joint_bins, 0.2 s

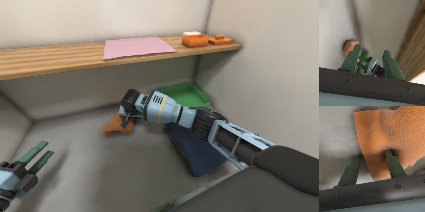R joints 89 10 -66 68 46 -80 72, 648 -44 829, 34 9 -94, 32 93 20, 51. L joints 19 23 8 130 53 -42 -122, 508 259 954, 89 -44 -12, 2 -23 97, 46. Torso joints 413. Base. Head -22 42. Camera 187 -31 1326, 69 -28 -67, -38 -93 0

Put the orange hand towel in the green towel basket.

130 128 128 129 129 123 128 119 128 128 128 128 128 128 128 106 128 128 128 128 128 128
